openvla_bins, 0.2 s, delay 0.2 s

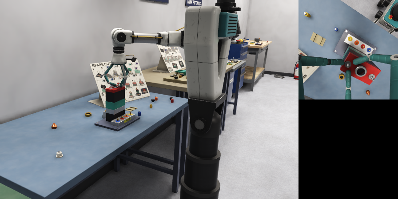R -165 -53 1454, -2 96 29, -49 25 -84, 26, tips 0 -18 167, 17 11 167, -18 11 167. Base. Camera 548, 3 -96 -29

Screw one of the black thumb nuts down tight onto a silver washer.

129 110 123 128 128 128 36 128 128 128 128 128 128 130 127 128 128 128 128
